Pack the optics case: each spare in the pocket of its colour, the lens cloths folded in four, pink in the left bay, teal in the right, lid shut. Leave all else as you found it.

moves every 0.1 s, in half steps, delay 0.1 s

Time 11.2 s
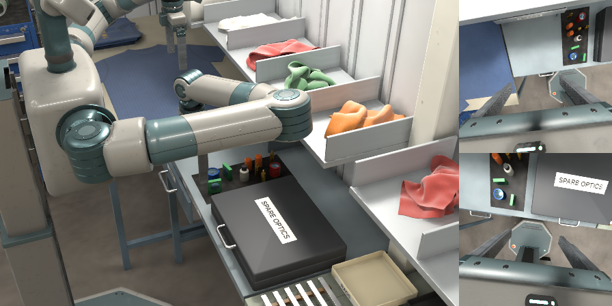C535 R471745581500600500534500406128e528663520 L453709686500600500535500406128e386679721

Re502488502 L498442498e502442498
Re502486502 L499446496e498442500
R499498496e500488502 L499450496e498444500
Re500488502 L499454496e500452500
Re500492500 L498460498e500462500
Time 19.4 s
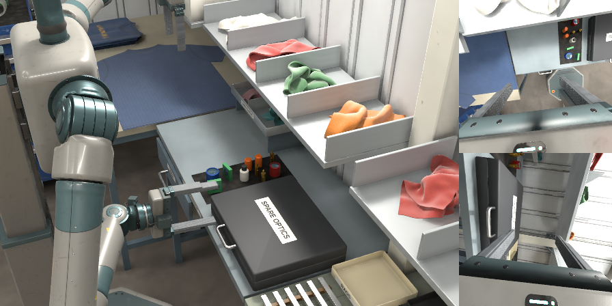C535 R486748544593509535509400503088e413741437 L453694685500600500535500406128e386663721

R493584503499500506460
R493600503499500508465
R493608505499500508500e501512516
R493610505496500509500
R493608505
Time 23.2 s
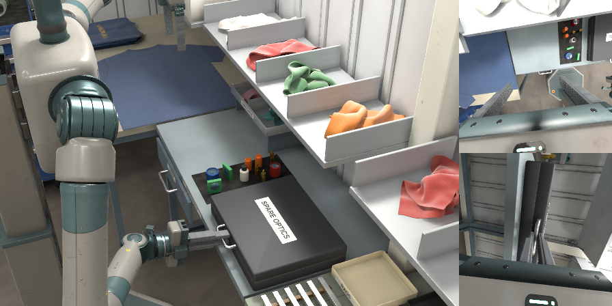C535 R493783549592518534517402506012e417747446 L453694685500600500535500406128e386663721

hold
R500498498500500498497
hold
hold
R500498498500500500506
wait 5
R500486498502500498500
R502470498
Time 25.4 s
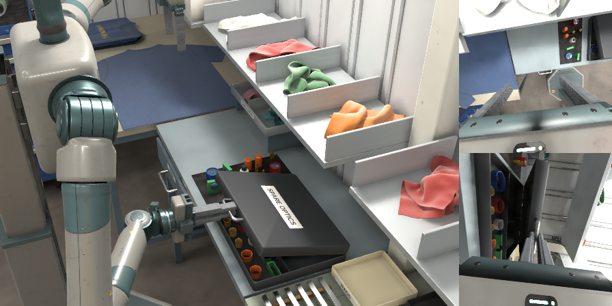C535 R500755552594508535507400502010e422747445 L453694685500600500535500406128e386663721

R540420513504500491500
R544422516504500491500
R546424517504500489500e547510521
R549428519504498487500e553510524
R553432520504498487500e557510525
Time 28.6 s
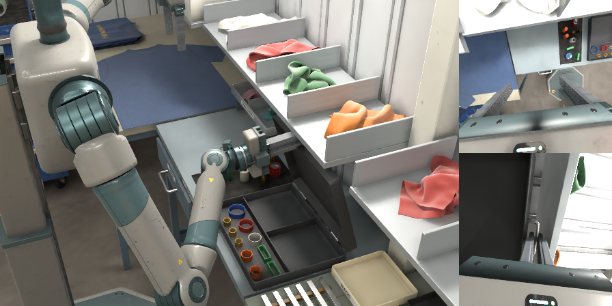C535 R549711570593489534490401495010e467748470 L453694685500600500535500406128e386663721

hold
R508506501
R515504505
R527500509
R538496513
R544496516
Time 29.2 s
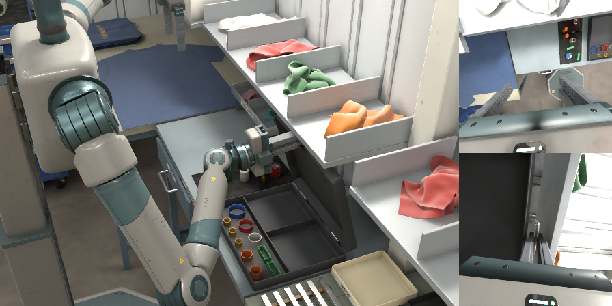C535 R552710571593490534491401495010e469748472 L453694686500600500535500406128e386663721

R548496517498498500500e538484515
R548498517e538484515
R548500517e534484514
R546502517e534484516
R546504515
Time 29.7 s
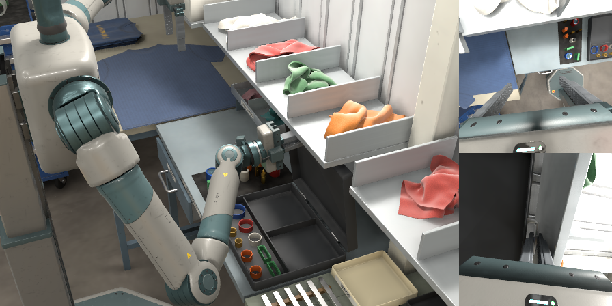C535 R559709574593488535489401495010e474746474 L453694685500600500535500406128e386663721

R546504515
hold
R543504512
hold
hold
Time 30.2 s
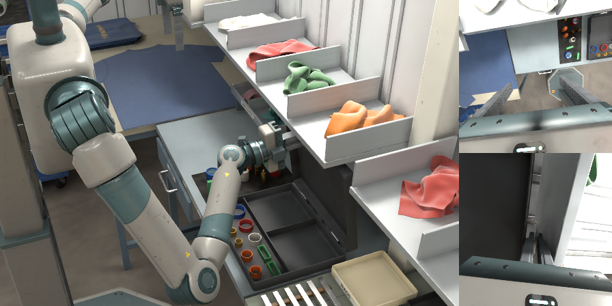C535 R559709574593488535489401495010e474746475 L452694685500600500535500406128e386663721

R541504511497500504514
R541504511497500504505
hold
hold
hold
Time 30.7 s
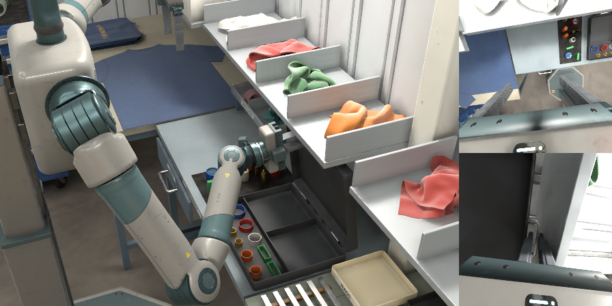C535 R560710574593487535489401495014e474746474 L452694685500600500535500406128e386663721

hold
R537500511
R531500510
R521500506
R512500502
R500500498
R491500494
R485500493
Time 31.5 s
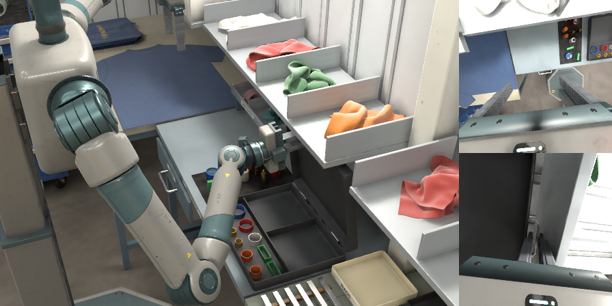C535 R560710574593488535489401495015e474746474 L453694686500600500535500406128e386663722

R481500492
R481500492
hold
hold
hold
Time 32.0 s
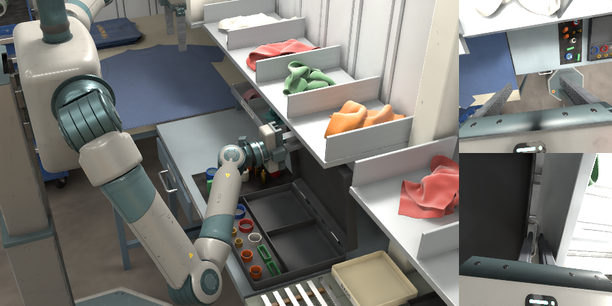C535 R560710574593488535489401495014e473746473 L454695686500600500535500406128e385663722

hold
R477500492497500504500
R474502489497500506500
R470502488497500508500
R466502486496500509500
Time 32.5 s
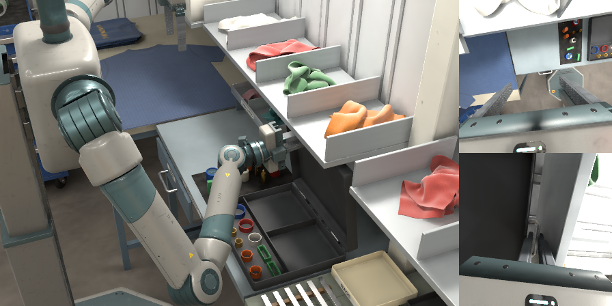C535 R560710574593489535490401495014e473746473 L454695686500600500535500406128e385663722

R462502485
R460502485496500509500
hold
R460502485
hold
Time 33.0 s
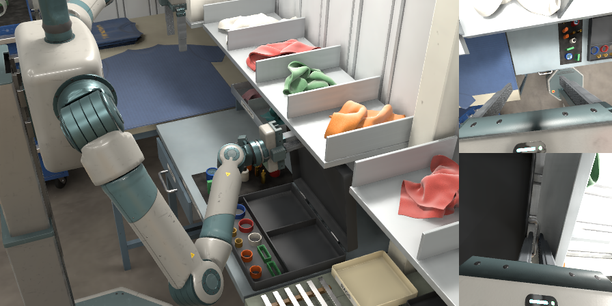C535 R559710574593490535491401496014e473746473 L454695686500600500535500406128e385663722

hold
R462504485
R462506485497500504500
R464506485498502502500
R466508486500502498500
R470510486500502498500
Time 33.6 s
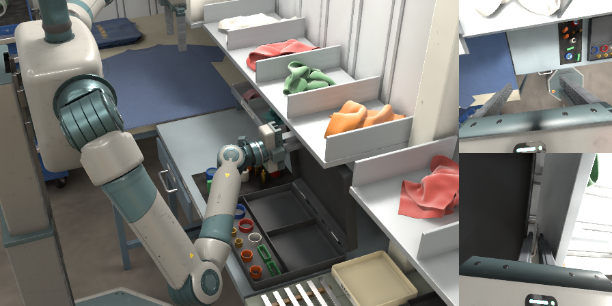C535 R558710573593488535489401495015e472747473 L454695686500600500535500406128e385663722

R481512491500500498500
hold
hold
hold
hold
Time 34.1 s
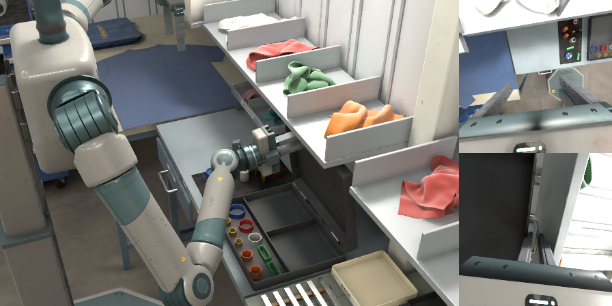C535 R556710572593486535487401494016e470747472 L454695686500600500535500406128e386663721

hold
hold
R498506500
R498502500498500502500
R494500499
R489498496
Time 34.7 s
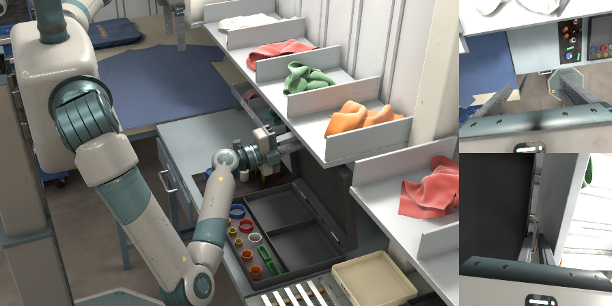C535 R556710572593486534487401495015e470748472 L453694686500600500535500406128e386663721

R481498492
R476500489
R476500487
R477498490
Re499498494
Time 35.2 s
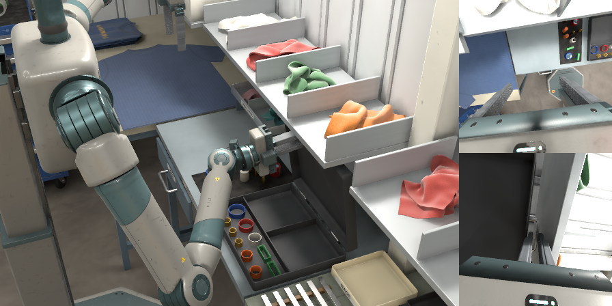C535 R552710571593487535488401495015e468748471 L453694686500600500535500406128e385663722

R493498495
hold
hold
hold
hold
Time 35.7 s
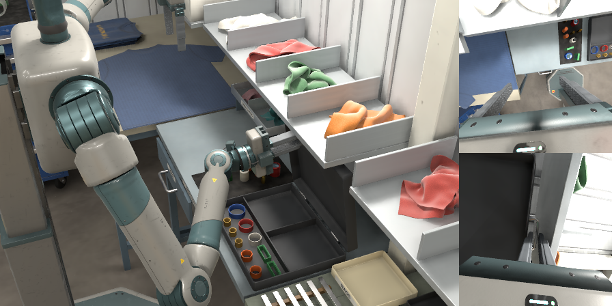C535 R551710571593487535488401495015e468748470 L453694686500600500535500406128e386663722

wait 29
R483510493499500506500
R466524486496500511500
R442544475494502523500
R425560468494504531500
R421570465499508538500
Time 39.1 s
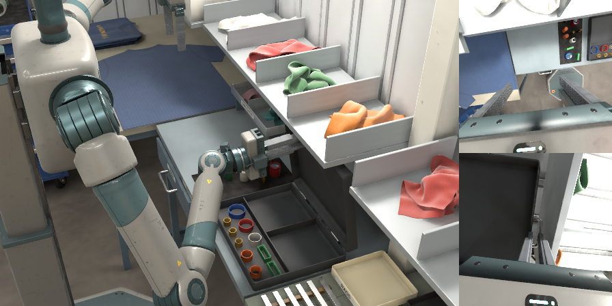C535 R544716568594497534497400498015e464749468 L453694686500600500535500406128e386663722

R429574467507514542500e442530516
R442570471515520541500
R456568474519524542500
R465564477521526540500
R471560479523526539500
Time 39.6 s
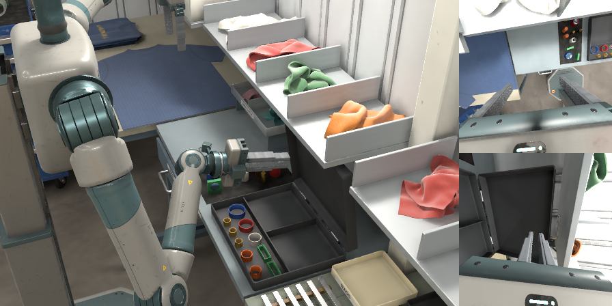C535 R533729563595520524524404488015e452755474 L453694686500600500535500406128e386663721

R475558479526528537500
R477558482526528537500
R477558482526528537500
R477556484526528537500
R477554484524528535500e465516561
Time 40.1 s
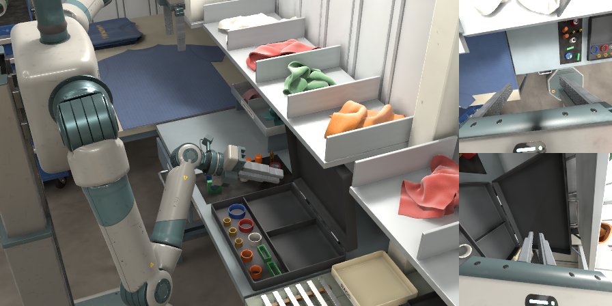C535 R529740560591540513542416467015e442760485 L453694686500600500535500406128e386663721

R477554484524530535500
R477554484524530535500
R476554485526528537500
R476552485526528537500
R476552487526528537500
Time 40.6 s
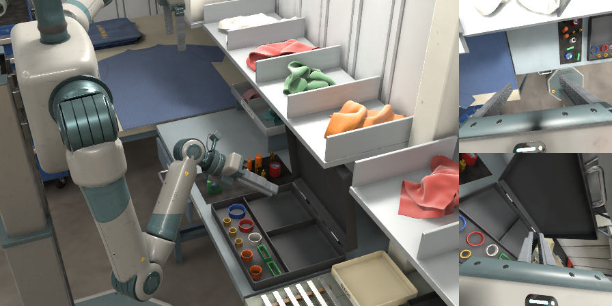C535 R525751557580559505552434445015e436762496 L453694686500600500535500406128e386663721

R476550487526528537500
R478550488526528535500
R478548488526528535500
R477546490524528535500
R475544491524528537500
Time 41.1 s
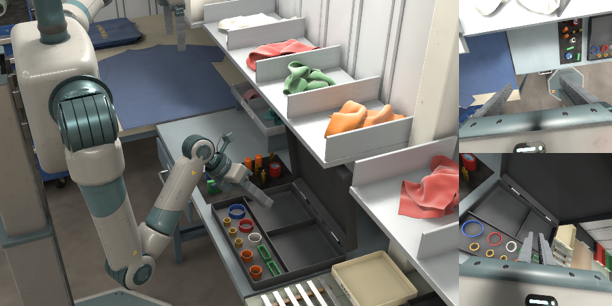C535 R521761555565576503553458426015e430763507 L453694686500600500535500406128e386663721

R475542493526528537500
R477540494526528537500
R477538494526530535500
R478536496524528535500
R478536496524528535500
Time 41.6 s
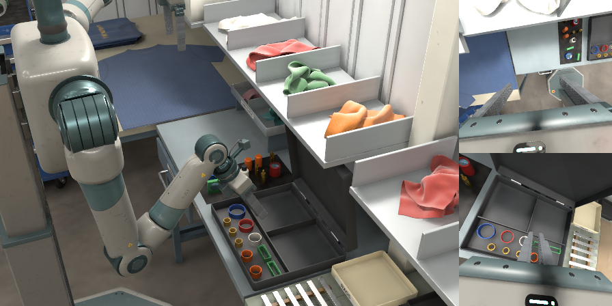C535 R516769554546589507544484412015e428762518 L453694686500600500535500406128e386663721

R480530498521524530500e508494534
R484524497518520526500e511496516
R488514498
hold
hold
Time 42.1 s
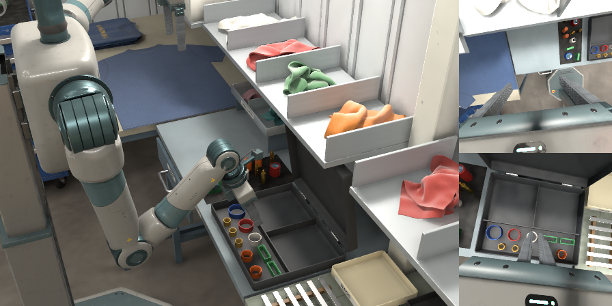C535 R514774554533594512535500406015e429761522 L453694686500600500535500406128e386663721

hold
hold
Re513502484
R500498498e531504455
Re546506427
Re559504411
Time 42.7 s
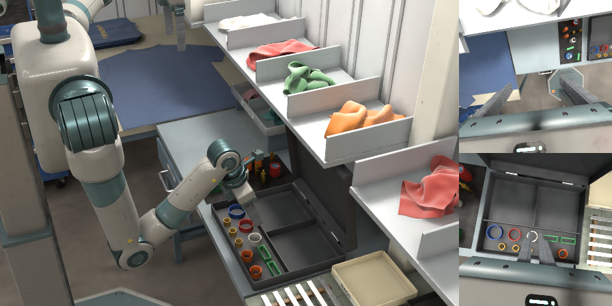C535 R514773555533594512534500406015e432762516 L453694686500600500535500406128e386663721

Re564500406
Re568494405
Re570488407
Re573484410
Re575478412
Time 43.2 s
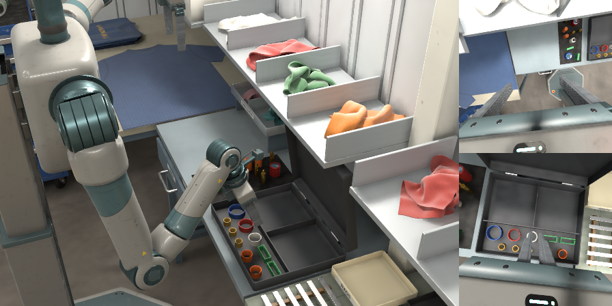C535 R514773555533594511534499406015e444761498 L453694686500600500535500406128e386663721

Re577474414
Re578468419
Re579462423
Re580458427
Re582454432
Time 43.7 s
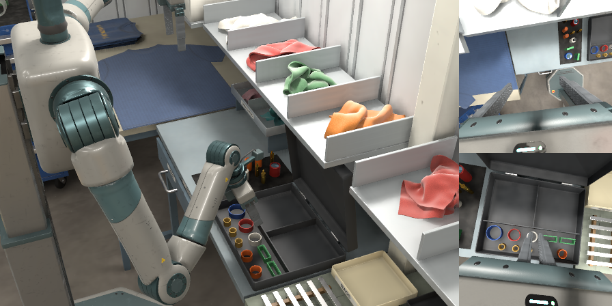C535 R514773555533594511534499406015e459755483 L453694686500600500535500406128e386663721

Re581450436
Re582444440
Re581440444
Re581436448
Re580434454
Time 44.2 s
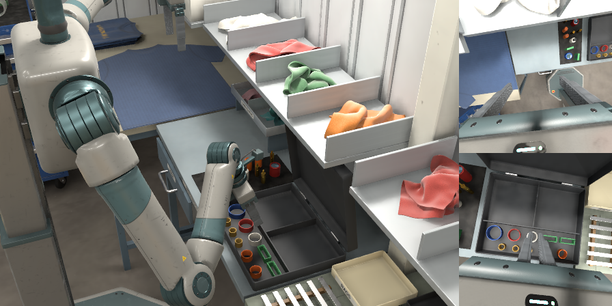C535 R514773555533594512534499406015e474745471 L453694686500600500535500406128e386663721

Re579432459
Re578430463
Re577426469
Re574424473
Re571424478
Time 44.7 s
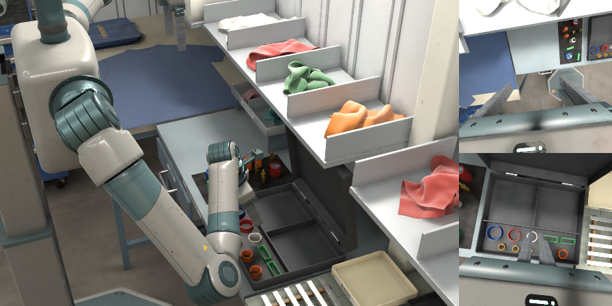C535 R514773555533594512534500406015e489731465 L453694686500600500535500406128e385663722

Re568424484
Re567422488
Re564422493
Re562420497
Re559420501
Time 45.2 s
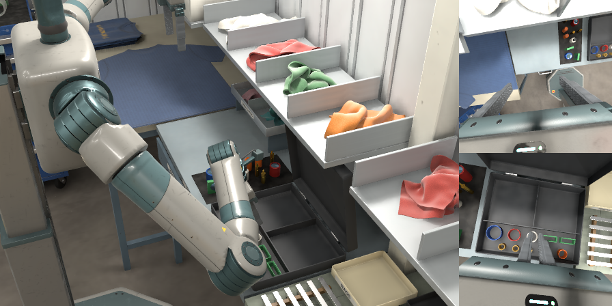C535 R514774555533594512534500406015e501717463 L453694686500600500535500406128e385663722

Re558420505
Re555420510
Re552420514
Re550420517
R499498496500500502540e549418521
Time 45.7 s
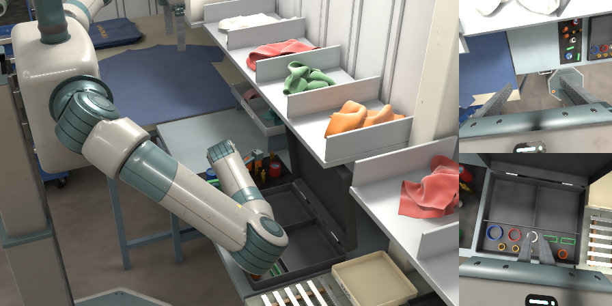C535 R514774555533594512534500406015e512702465 L453694686500600500535500406128e385663722

R494498509500500502540e541438532
R489496528500500502538e532466549
R479496559e527496574
R470494586e522518602
R464494607e520526624
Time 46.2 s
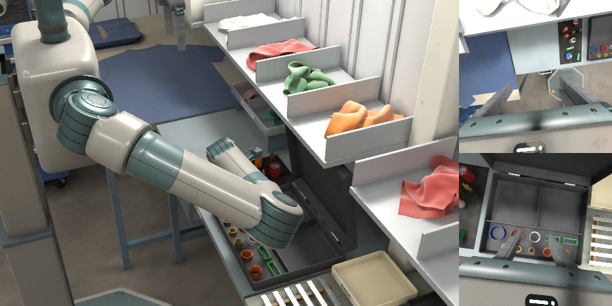C535 R512773559532594512534500406070e518696475 L453694685500600500535500406128e385663722

R460492617e514528635
R457492622e507528640
R457492622e501524638
R457492622e495520637
R457492622e487518636
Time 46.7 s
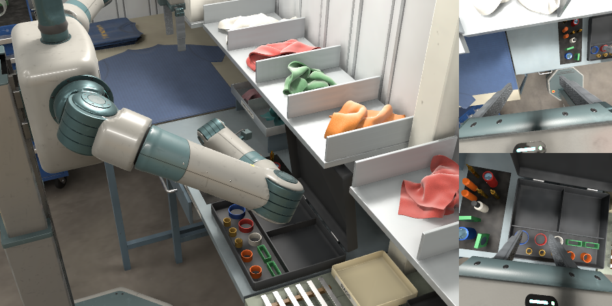C535 R505772582532594512534500406070e520701501 L453694686500600500535500406128e386663722

R457492622e482514633
R455494622e476514632
R460494609e475510615
R467494592e477506593
R479494561
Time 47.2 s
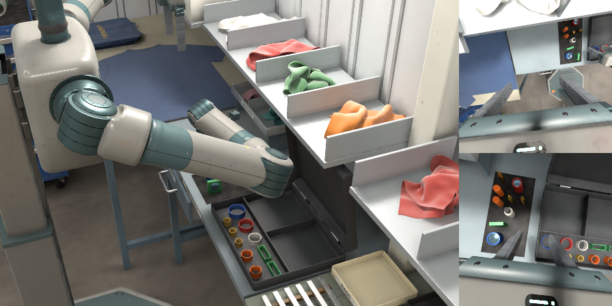C535 R497772605532594511534500406070e516703525 L453695686500600500535500406128e386663721

hold
hold
R498498502
hold
hold
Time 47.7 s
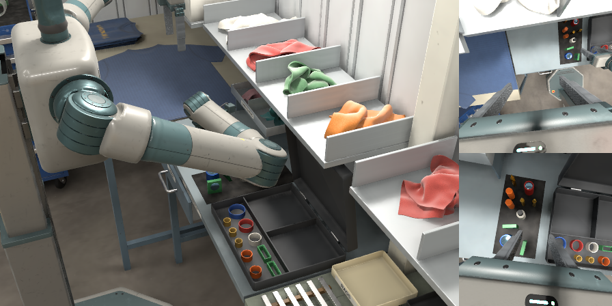C535 R495771611532594512534500406070e515704529 L453694685500600500535500406128e386663721

R486506501499502504496
R473516505498506510500
R452530509495510517496
R438540515494514523500
R436540515494514523496
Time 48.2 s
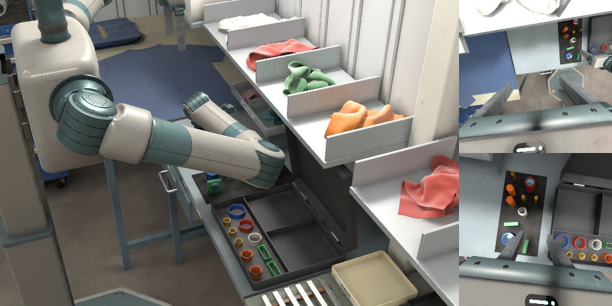C535 R491774613527596509531500405062e512707532 L453694686500600500535500406128e386663721

R445534514494512519500
R462522507496506513496
hold
R490504500499502504496
R496500499
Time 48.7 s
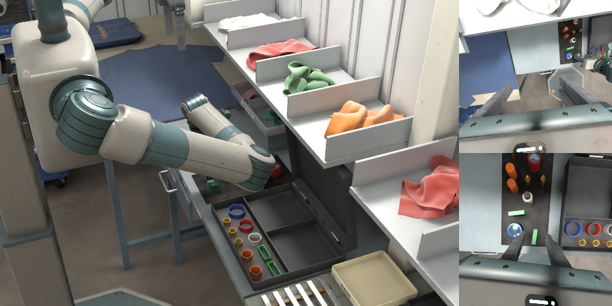C535 R483780615517598504526500403050e508712535 L453694686500600500535500406128e386663721

R498498500500500500496
hold
R498498498500500500496
hold
R499498496502500500496
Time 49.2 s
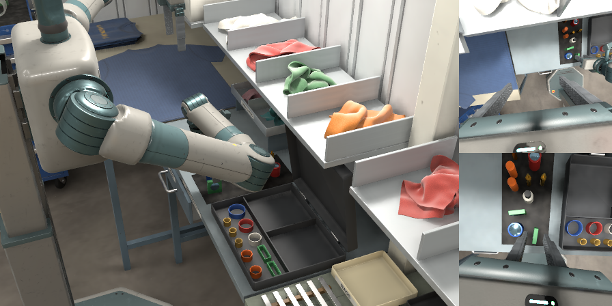C535 R483780615517598504525500403042e508712536 L453694686500600500535500406128e386663721

hold
R500498498500500500496
R500498498500500500500
R500498498500500500496
R498498498
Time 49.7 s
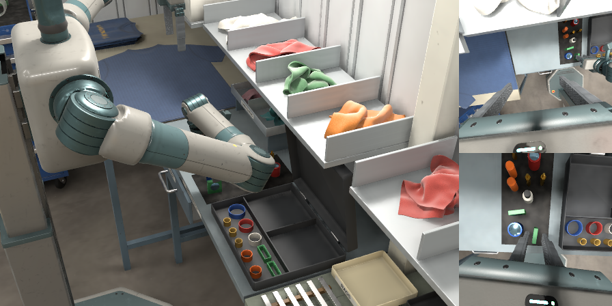C535 R483780615517598505525500403030e508712535 L453694686500600500535500406128e386663721

R498500498500500500496
R498508498
R498520498e498504502
R498532498
R498538498
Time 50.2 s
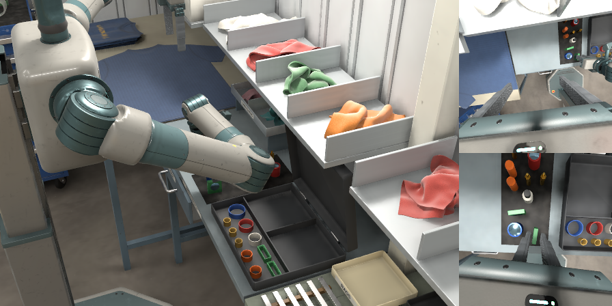C535 R483781615517598504525500403026e508712535 L453694686500600500535500406128e386663722

R498536498
R500528498
hold
R498508498
hold
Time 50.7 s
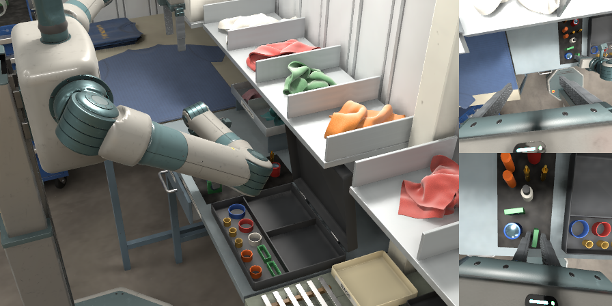C535 R483787615517598504525500403026e506715535 L453694686500600500535500406128e386663722

hold
hold
R500498498500500500495
hold
R500498498500500500495
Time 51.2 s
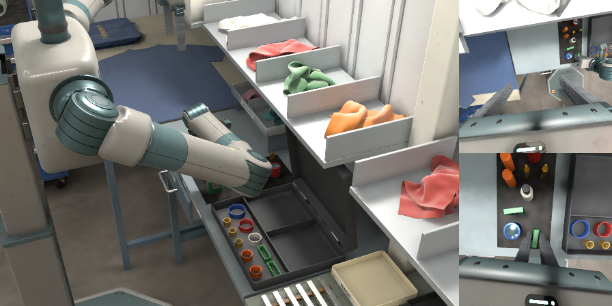C535 R483788615517598504525500403021e506715535 L453694686500600500535500406128e386663722

hold
R498498498500500498495
hold
R498498498500500500497
hold
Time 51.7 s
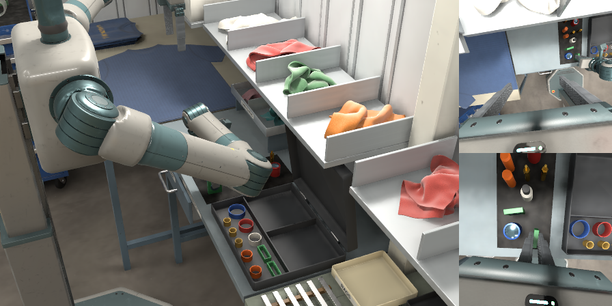C535 R483788615517598504525500403011e506715535 L453694686500600500535500406128e386663722

R498498498502500500497
hold
R498498498500500500497
R498498498500500500500
hold
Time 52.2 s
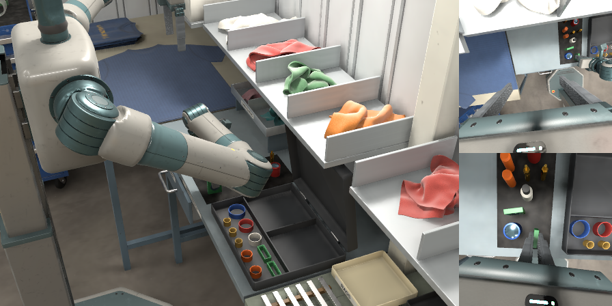C535 R483788615517598505525500403011e506715535 L453694686500600500535500406128e386663722

hold
R498486498
R498470498
R500446498
R501430496500498500500e521464506
R510426477500488500500
